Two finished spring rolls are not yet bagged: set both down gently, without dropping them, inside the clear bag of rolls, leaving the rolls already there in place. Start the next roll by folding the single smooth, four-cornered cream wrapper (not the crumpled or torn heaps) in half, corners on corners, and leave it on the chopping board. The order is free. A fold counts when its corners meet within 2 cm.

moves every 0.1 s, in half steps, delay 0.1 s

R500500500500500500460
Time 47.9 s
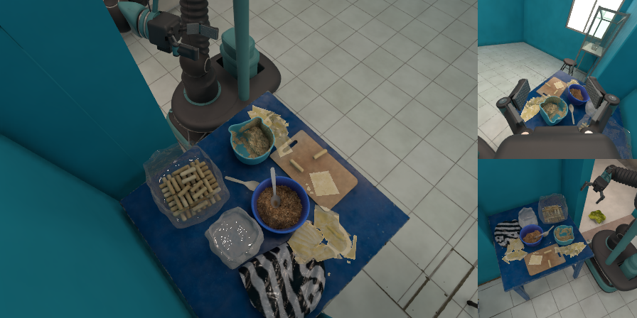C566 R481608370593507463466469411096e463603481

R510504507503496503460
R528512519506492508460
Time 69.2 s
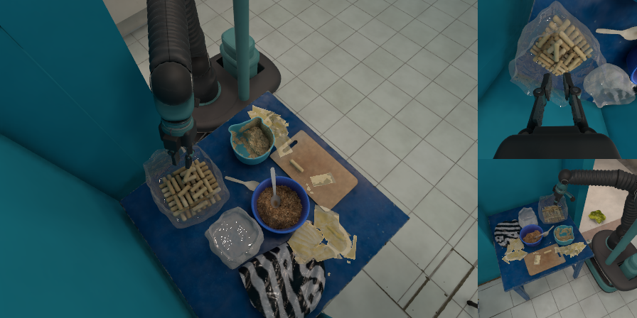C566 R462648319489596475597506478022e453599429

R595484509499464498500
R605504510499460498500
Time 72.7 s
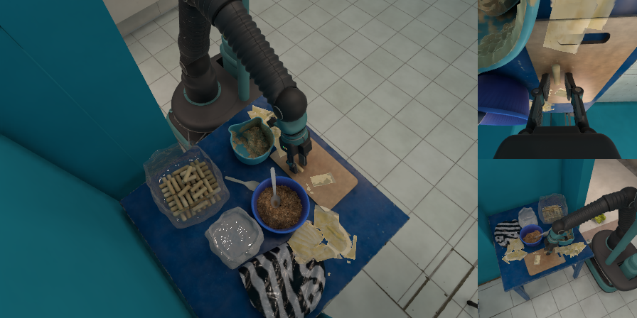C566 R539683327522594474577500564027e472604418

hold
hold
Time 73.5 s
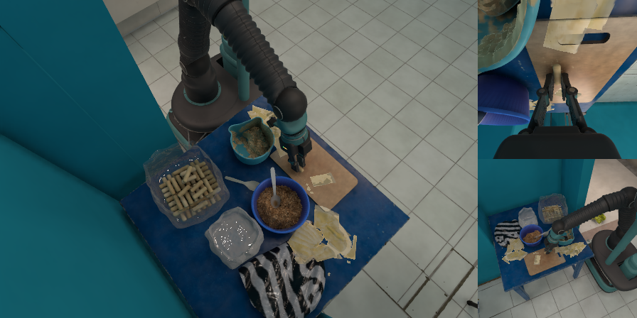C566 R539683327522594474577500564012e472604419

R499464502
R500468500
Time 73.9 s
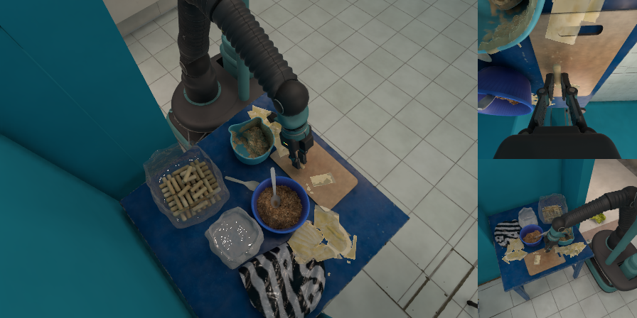C566 R539676327522594474577500564012e471604420

hold
hold
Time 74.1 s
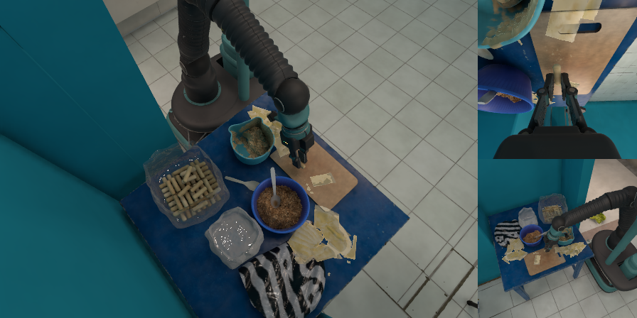C566 R539675327522594474577500564012e471604420

R490480497500504500500
R477456493500506500500
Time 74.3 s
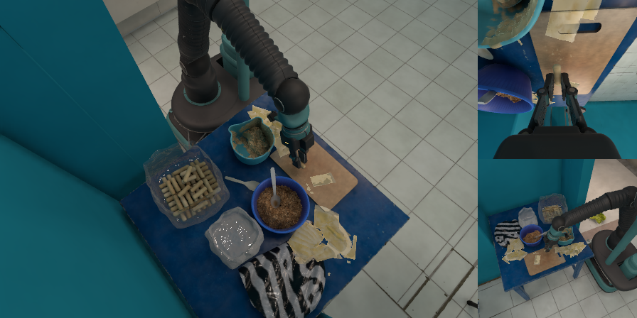C566 R538674327521594474577500564012e471604420

R461432491500508500500
R450422487501512502500
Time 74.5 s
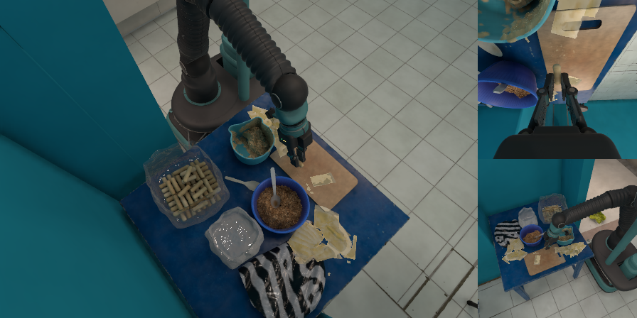C566 R535668326521594473579500562012e469603421

R434418483501516502500
R425426480501518502500
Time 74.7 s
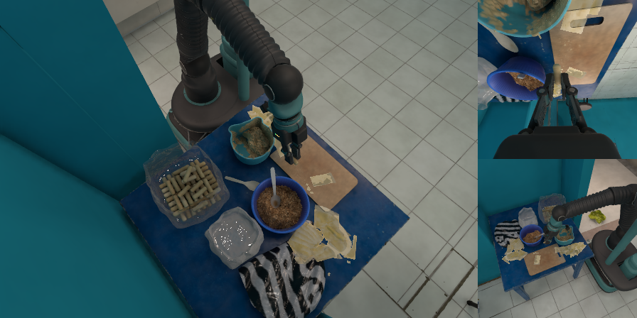C566 R528659324518594473582500557012e467602422

R413438478501518504500
R405452476503520505500
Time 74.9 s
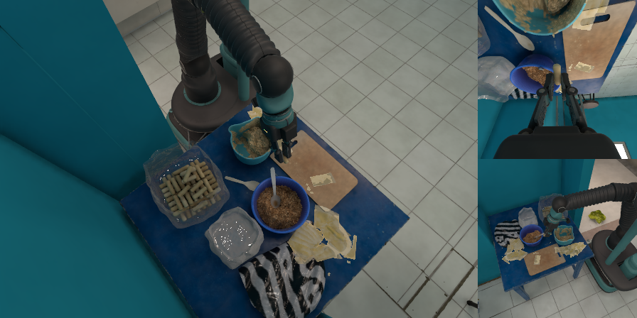C566 R519652322516595472586501552012e464602423

R397468474503522505500
R393480473503524505500
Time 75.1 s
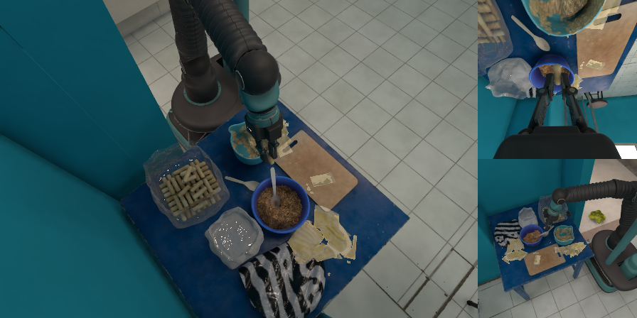C566 R509649319512595472589502545012e462601423

R393488473501524504500
R391490474501522504500
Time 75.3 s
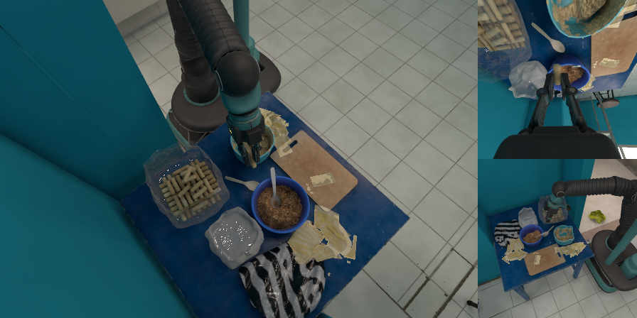C566 R498647316509596472593502537012e460601423

R391492474501522504500
R393494473503522505500
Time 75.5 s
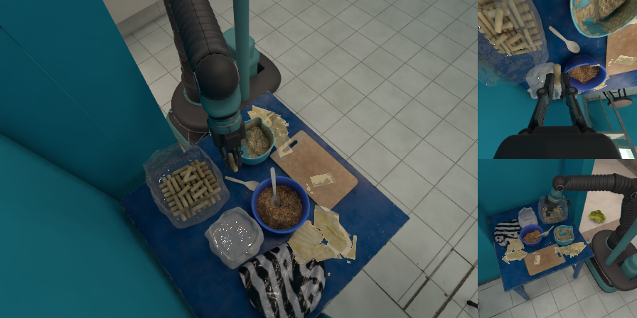C566 R487646314506596472595503530012e458601422

R397504474503522505500
R403516475501522504500
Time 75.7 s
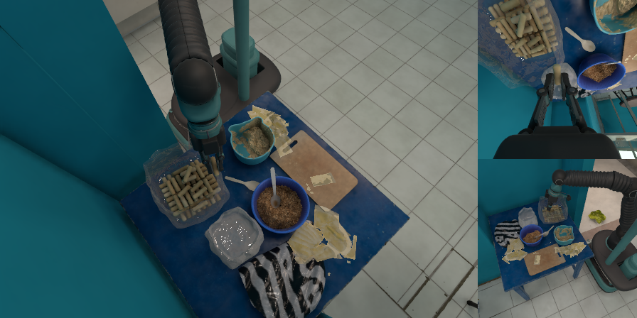C566 R476646311502596473597504523012e456601421

R430540481501516504500
R460566488501508502500
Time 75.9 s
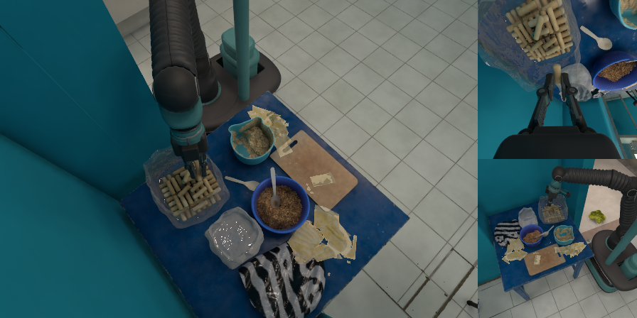C566 R468650308499596473599505516012e454602420

R485582494
R495580496499502502500
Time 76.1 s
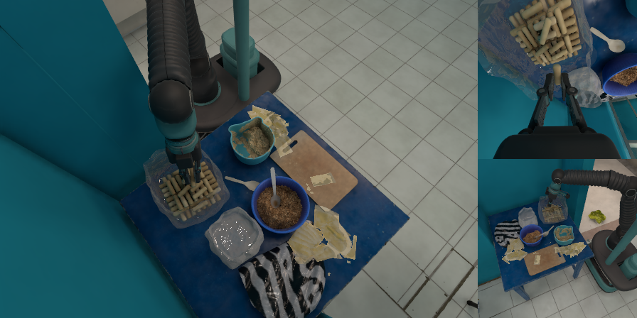C566 R466658308499596473599505515012e454602419

R501576498
R501568498
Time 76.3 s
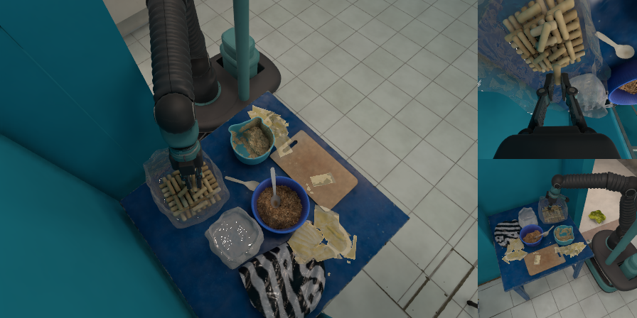C566 R466666307498596473599506515012e454602418

R501548498
R500526500
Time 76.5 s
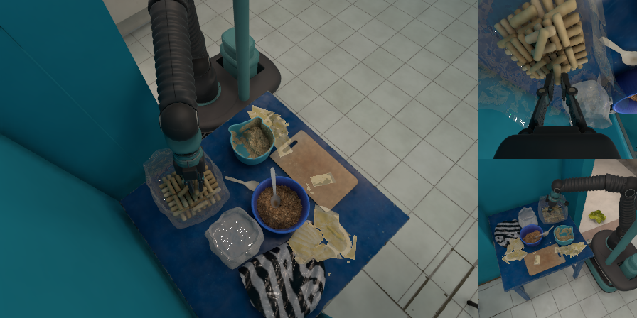C566 R466671307498596473599506515012e454602418

R499510502
hold
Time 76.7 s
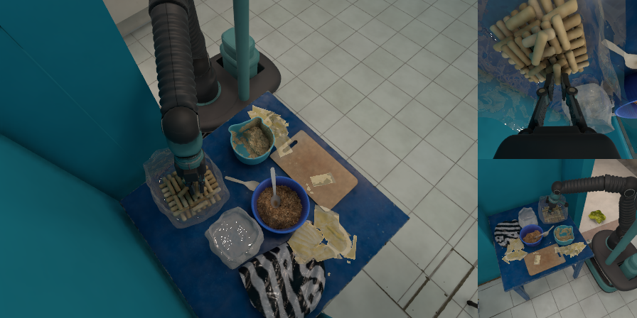C566 R466673307498596473599506515012e454602417

R500500500
hold
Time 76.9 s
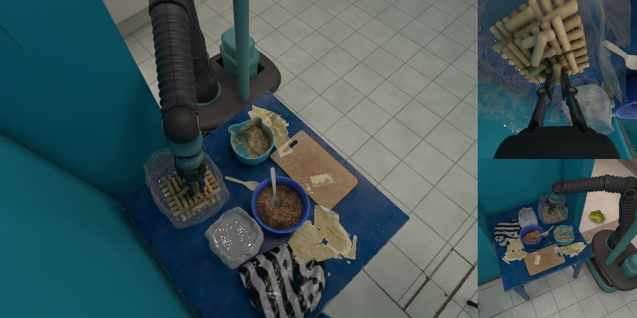C566 R466673307498596473599506515012e454602417

hold
R500500500500500500509
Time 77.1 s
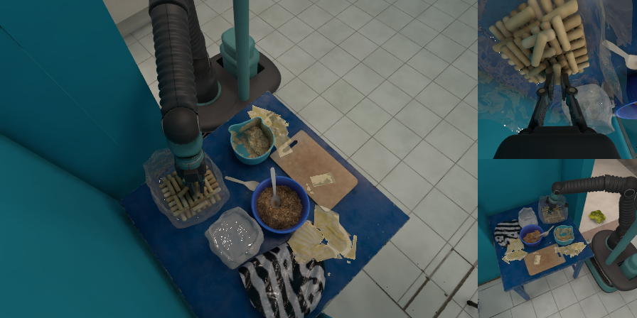C566 R466673307498596473599506515012e454602417

hold
hold
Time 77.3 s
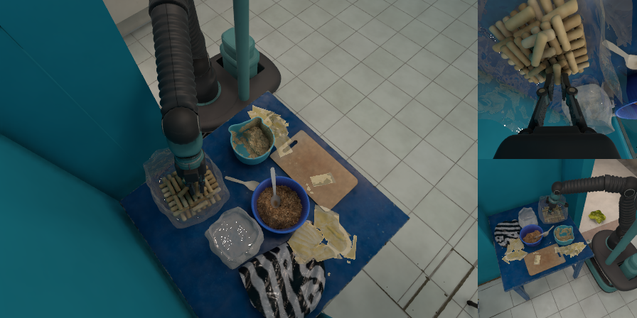C566 R466674307498596473599506515012e454602417

hold
hold
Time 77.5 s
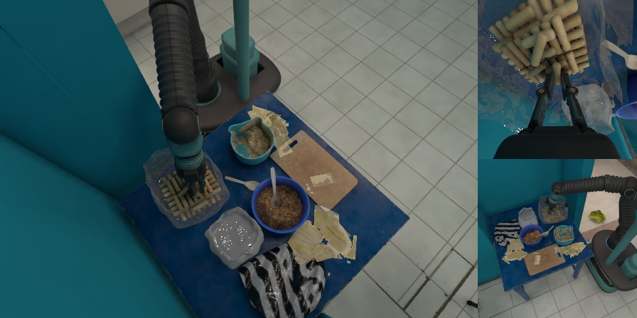C566 R466674307498596473599506515022e454602417

hold
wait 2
R500494500
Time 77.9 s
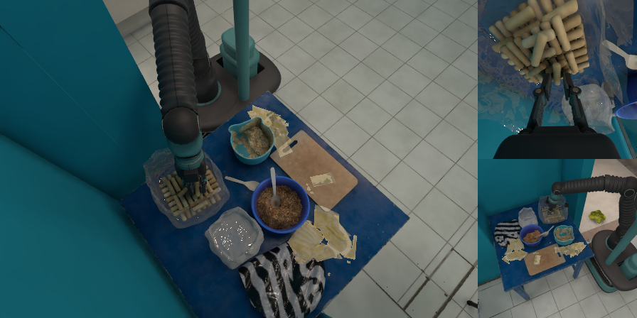C566 R466674307498596473599506515021e454602417

R499478502
R499458502
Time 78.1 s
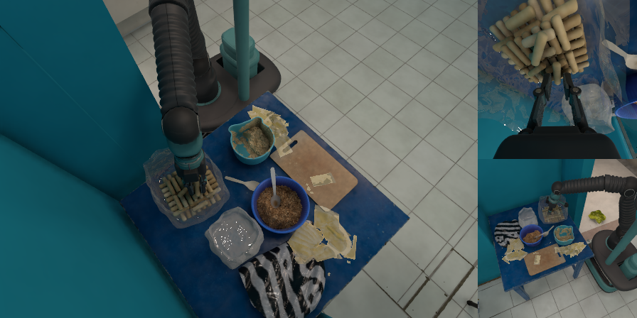C566 R466672307498596473599506515021e454602418

R501436502
R501420502500500500539
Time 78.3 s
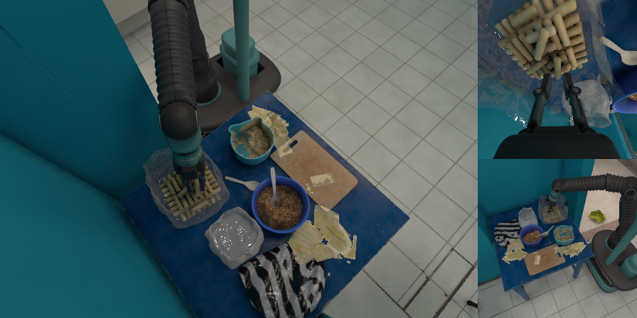C566 R466666307498596473599506515021e454602418

R501408502
R499406504
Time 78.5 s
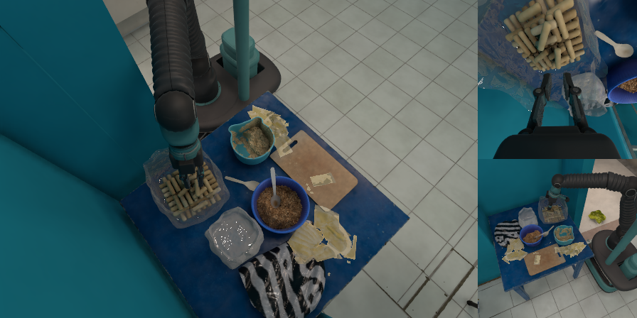C566 R466659308498596473599506515021e454602419

R499412502
R499422502
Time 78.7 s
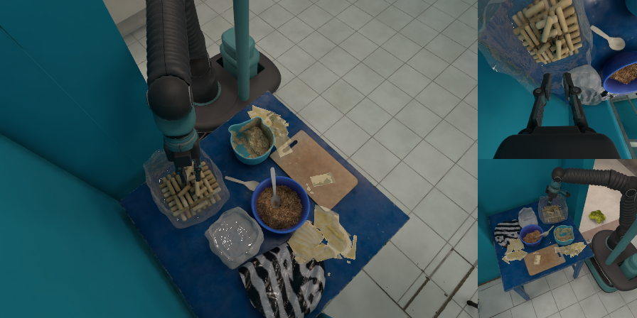C566 R466647308498596473599506515026e454602419

R500440500
R500460500
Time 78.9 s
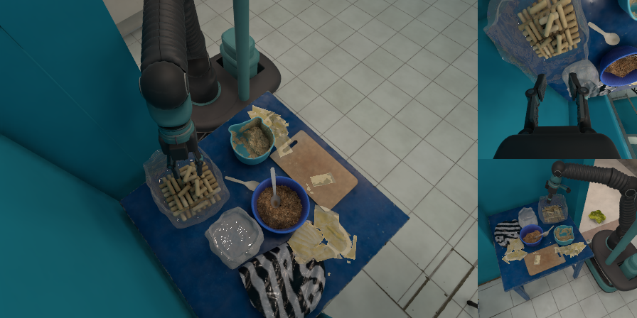C566 R466640308498596473599506515059e454602418

R500482500
R500494500
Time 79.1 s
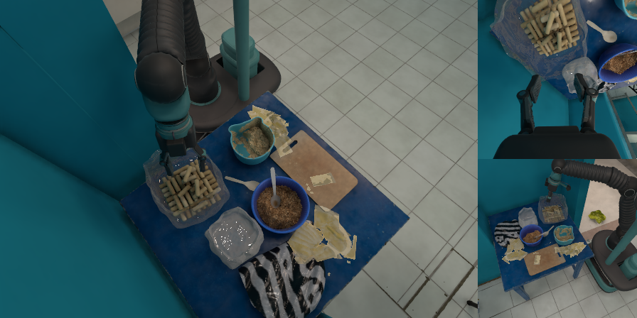C566 R466637308498596473599506515060e454602417

hold
hold
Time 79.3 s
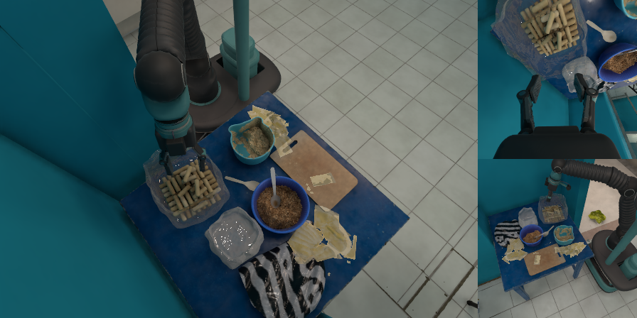C566 R466637308498596473599506515060e454602417

hold
hold
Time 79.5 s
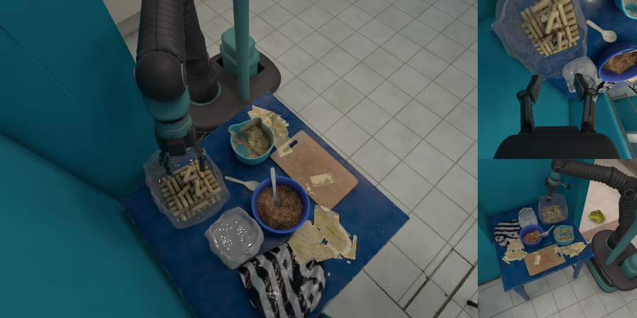C566 R466637308498596473599506515060e454602417

hold
hold
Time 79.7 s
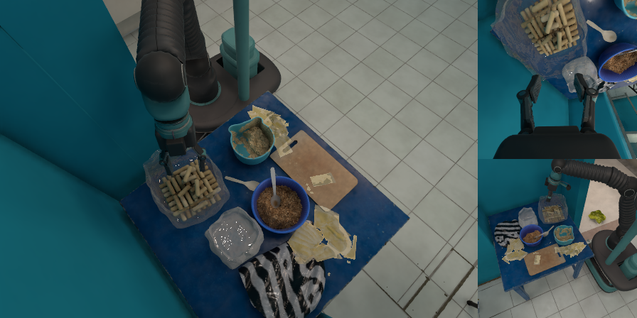C566 R466637308498596473599506515060e454602417

hold
hold
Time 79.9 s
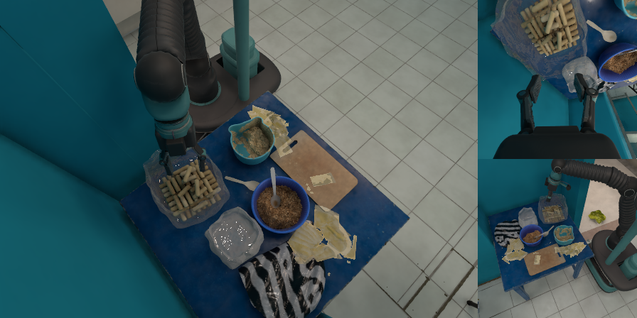C566 R466637308498596473599506515060e454602417

done
